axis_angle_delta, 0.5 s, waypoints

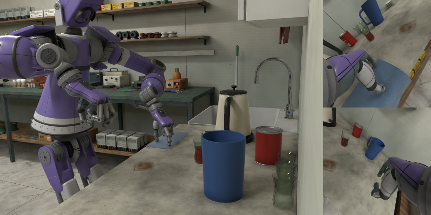R 391 -370 206, 0 0 -100, 98 21 0, 11, tips 17 28 106, 17 66 108, 6 43 74, -10 40 66. L 362 111 15, 0 0 -100, -90 43 0, 44, tips 15 -7 124, 15 -88 125, 6 -44 74, -10 -40 66. Camera 888 -1010 415, -42 89 -20, 91 42 -4

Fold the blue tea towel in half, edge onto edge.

right position: 0.0 0.0 0.0; gripper: 1.2; thumb: 0.0 0.0 0.0; index: 0.1 0.0 0.0; middle: 0.0 0.0 -0.1; ring: 0.0 0.0 0.0
left position: 1.0 -3.0 -0.3; rotation: -0.07 -0.11 -0.99 1.8; gripper: 4.4; thumb: 0.0 0.0 0.0; index: 0.0 0.1 0.0; middle: 0.0 0.0 0.0; ring: 0.0 0.0 0.0
